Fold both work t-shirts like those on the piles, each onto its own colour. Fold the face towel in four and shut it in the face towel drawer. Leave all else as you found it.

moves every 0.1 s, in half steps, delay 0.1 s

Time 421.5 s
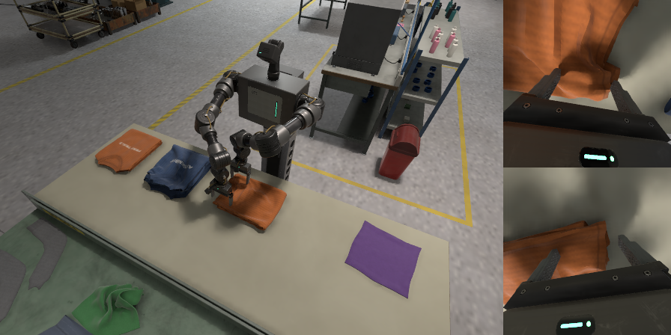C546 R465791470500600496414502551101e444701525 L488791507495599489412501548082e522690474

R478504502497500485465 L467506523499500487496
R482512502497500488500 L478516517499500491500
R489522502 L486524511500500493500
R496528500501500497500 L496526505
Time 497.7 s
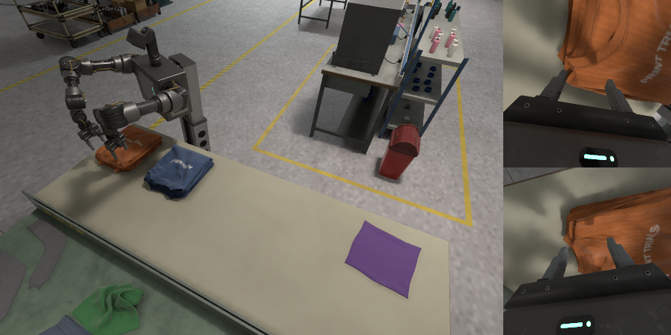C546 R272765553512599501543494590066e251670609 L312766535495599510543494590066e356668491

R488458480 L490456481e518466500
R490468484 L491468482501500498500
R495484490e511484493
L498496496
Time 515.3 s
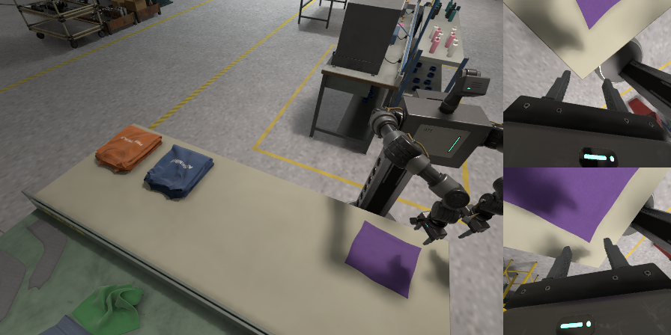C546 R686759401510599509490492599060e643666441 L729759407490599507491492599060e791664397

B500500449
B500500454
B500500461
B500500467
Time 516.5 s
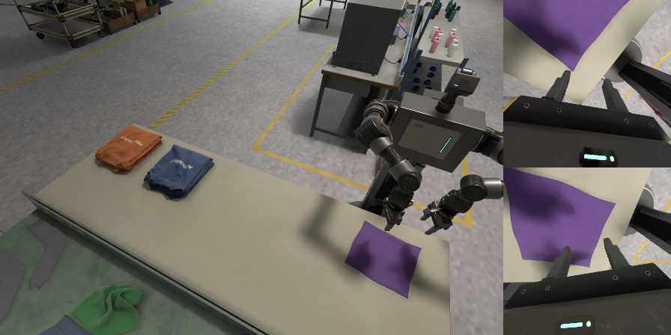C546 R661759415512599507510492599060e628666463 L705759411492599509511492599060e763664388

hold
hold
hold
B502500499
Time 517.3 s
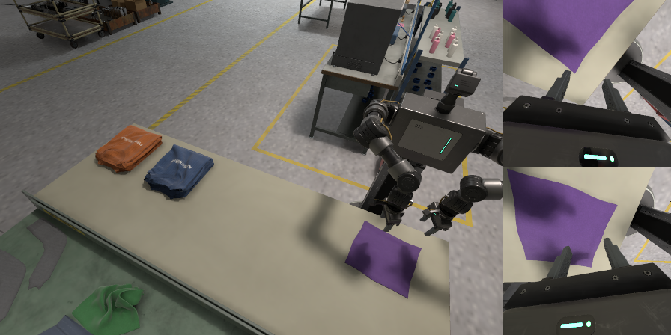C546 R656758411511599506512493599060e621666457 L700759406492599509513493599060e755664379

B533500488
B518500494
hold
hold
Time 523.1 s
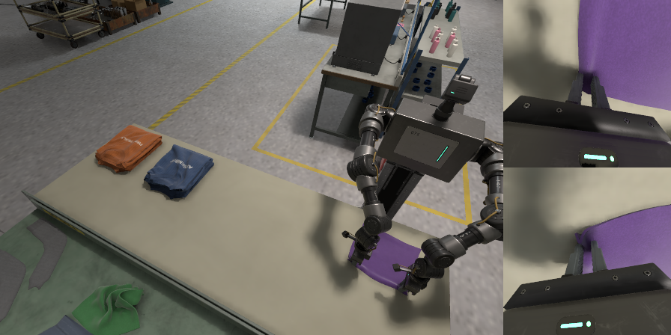C546 R629796385505600497556500583012e624699444 L672796356495600503557500582012e724695376

R502510506502500499497 L505506504500500500496
R500508507502500499500 L505506504
R502508506500500500497 L504506502499500498497
R502508506 L504506502
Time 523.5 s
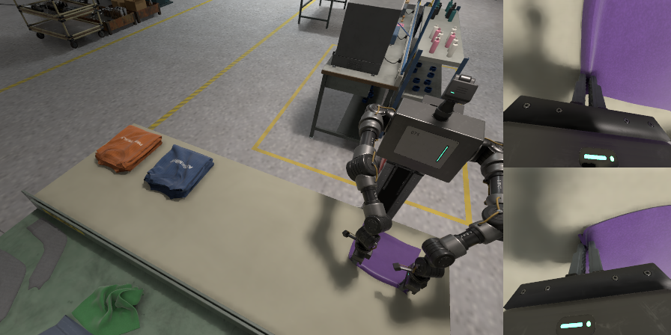C546 R629796386504600497556500583004e623699445 L672796357495600503557501582004e725695375

R500508507 L505508504
R500508507 L505508504502498499500
R503508508 L505508504
R502508506503502501490 L506508501502500499490
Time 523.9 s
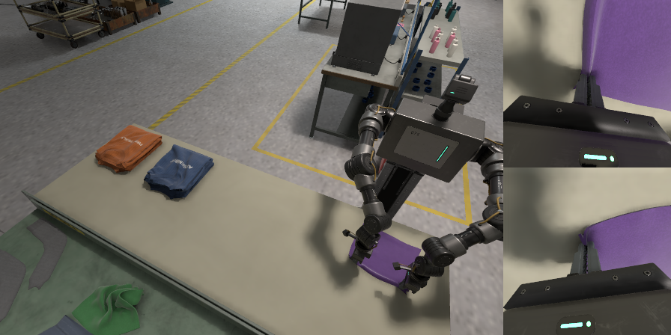C546 R630796387504600496556501583004e621698445 L672796358495600503556501583004e726695375

hold
hold
R501490504 L504492502
R502474506 L506474506
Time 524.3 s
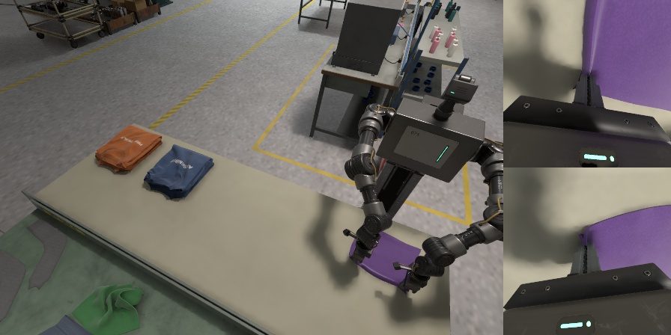C546 R630796387504600497556500583004e621698445 L673796358495600503557500582003e726694375

R503460508498500501500 L508460509498500501500
R506456513497500502500 L512456511
R510458519495500503500 L515456516495500503500
R512466521493500504500 L515462519493498504500
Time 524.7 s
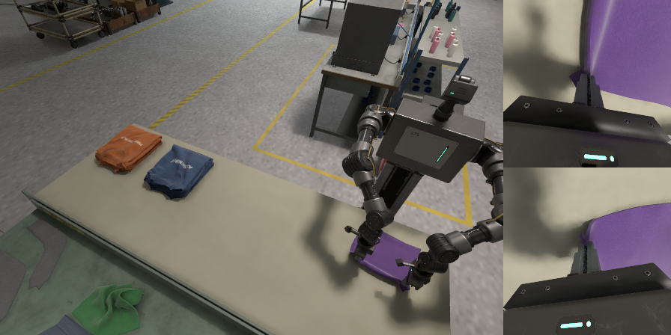C546 R631789389504600495556502583004e616691448 L674789360494600502557502582003e731687372

R507478514 L510476512
L505492504498500501500
hold
hold
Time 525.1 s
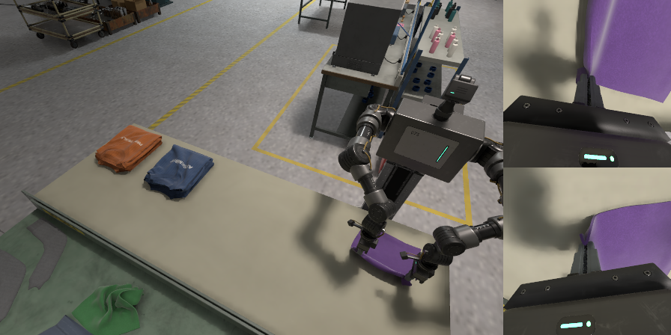C546 R633785391502600492556505583004e613689449 L676785362492600499556505582003e734685371

hold
R504494509498500504500 L507494507497500499500
R509486518496500505500 L513486516496500501500
R515478526494500506500 L519476526492498503500
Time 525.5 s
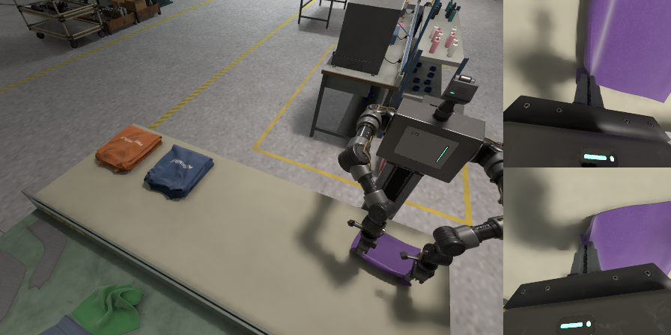C546 R634784392501600491556507583004e612688450 L677784363491600498557507582003e736683371

R519474533492500506500 L525474531492498506500
R524476540490500507500e478474517 L528476539492500506500
R525482546490500507500e481476515 L530482542490500507500
R525488546491500508500 L530488542490500507500
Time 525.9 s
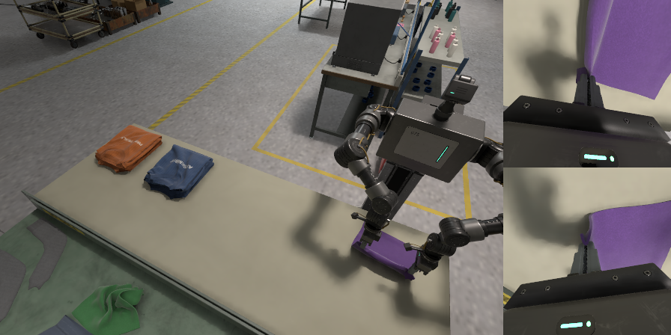C546 R638779399497599486556513582003e607683454 L681779370488599492556513582003e743679369

R527492545489500509500 L532492541488498508500
R527494545488502508500 L532496541488498508500
R528498546488502508500 L530498542487500506500
R526504547488500510500 L530506542487500506500
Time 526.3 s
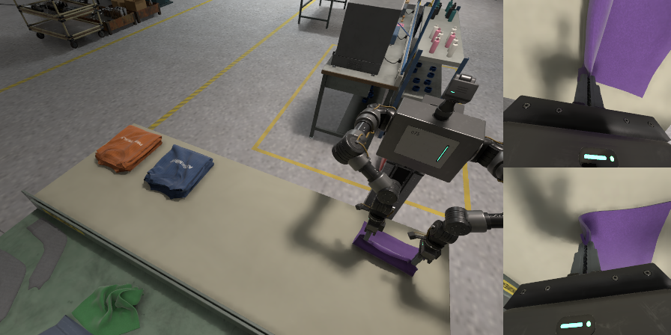C546 R643778407492597478555523580003e606681455 L687778378482597485554523581003e747678368

R527512545488500510500 L530514542486498507500
R525520541488500510500 L530522542486498507500
R523526538486502512500e536516474 L528526539485500510500
R521530536484502513500e547518469 L525530534483500511500
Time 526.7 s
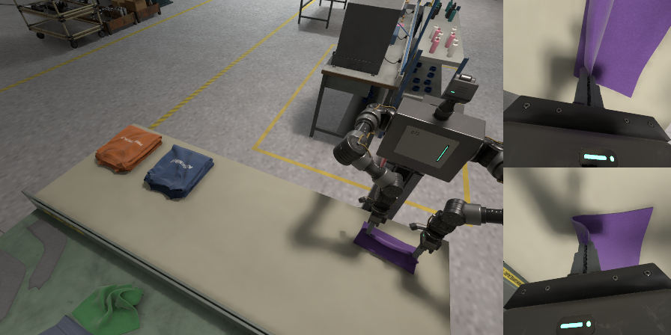C546 R649780416486594469553533578003e610684452 L692781387477594476552533579002e744681368

R522532533484502513500 L524532530482500509500
R518530527486500512500 L518530524484500508500
R512522518489500509500 L511522517488500508500
R504514509 L506514508
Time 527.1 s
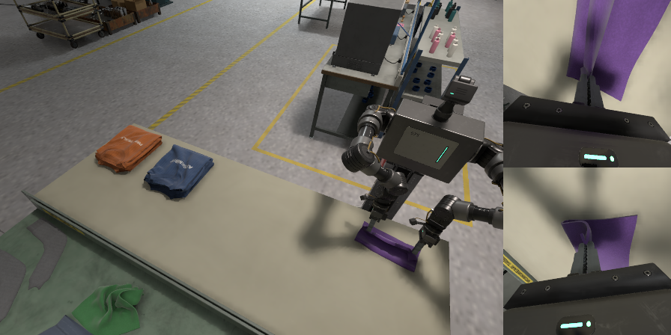C546 R653786421479589460551545573003e619689446 L696786392470589466550545574002e737688370

hold
R498502501498500501500
hold
hold
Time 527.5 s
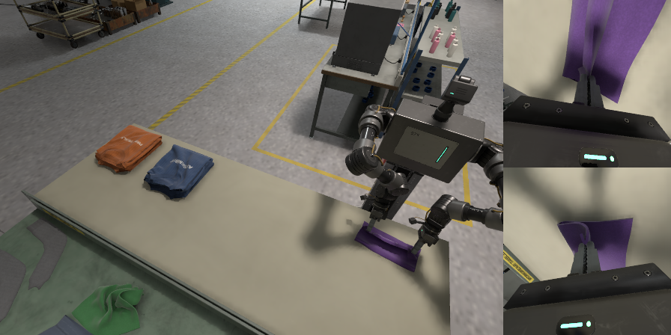C546 R654787422478588458550547572003e620690446 L697788393469588465549547574002e736689370

hold
R506508508503500501500 L507506507501500497500
R511514517 L513514516
R513520523 L516520521
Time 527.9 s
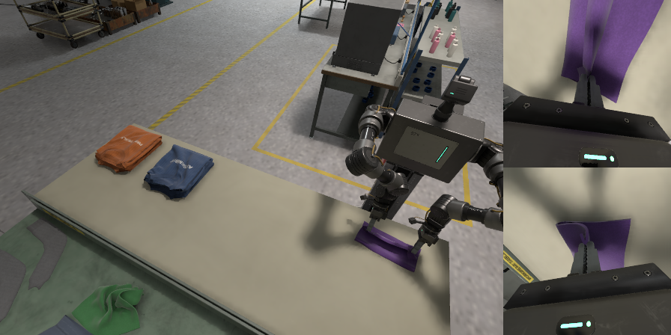C546 R655789424478589459550546573003e621691445 L698789395469589465549546574002e735690371

R512520521497500502500e539506484 L515520519495498503500
R508520516487502509500e582504468 L514520514486498507500e415522542
R505516511479502516500e612516460 L509516511477498513500e359524584
R504508507484502513500e584516475 L504508507483500511500e382512575
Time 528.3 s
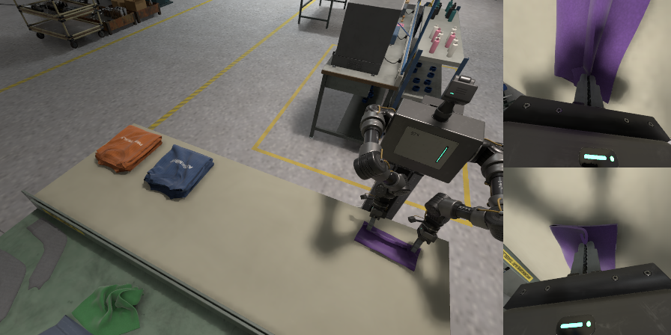C546 R657793427474584453548554569003e634693440 L700793398465584459546554571002e720695379

R501502504492500506500 L499502503492500506500e438506543
hold
hold
hold
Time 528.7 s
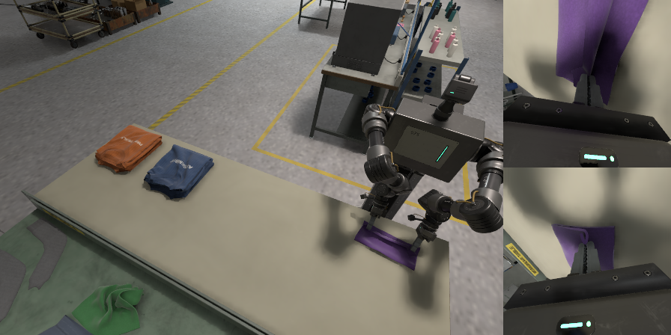C546 R657793427472582449547557567003e639694438 L700793398463582456545557569002e712696384

hold
R498498501500502500515 L500498500499500498514e493494504
R500498500500502500510 L502498499499500498511e488488510
R501498502 L503498501e486492512
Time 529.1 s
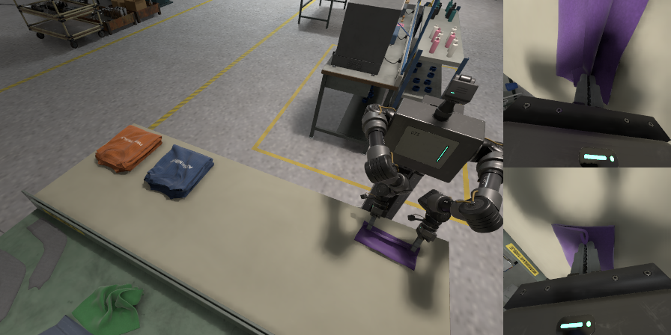C546 R657793427472582450547557567018e639694438 L700793398464582456545557568009e711695385

R504498502 L501498502500500500511e490494507
L501496502
R501496502500500500507
hold
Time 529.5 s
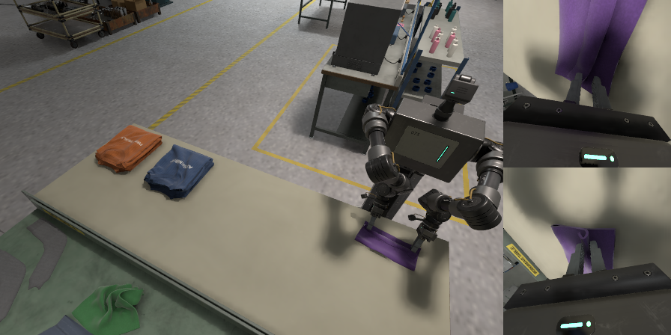C546 R657792428472582450548557567013e640694438 L701792398464582456545557568020e710694386

R500498500
hold
hold
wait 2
R504496507503500498500 L504494507503500498500
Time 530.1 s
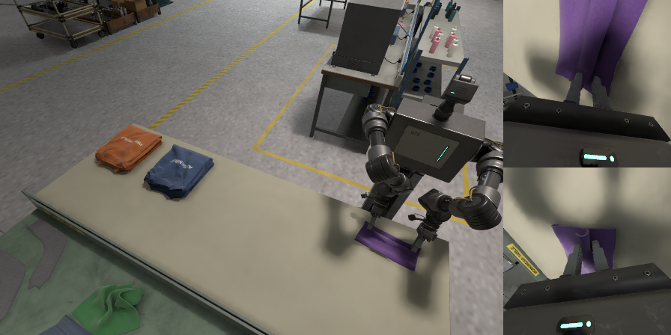C546 R657792428472582450548557567020e640694438 L701792398464582456545557569020e710694386

R510490515507498496505 L510490515507500496505
R515482523512498492500 L515482523512500492500
R516476528518500491500 L519478528517500489500
R514470524523500487497 L517470522521500484497
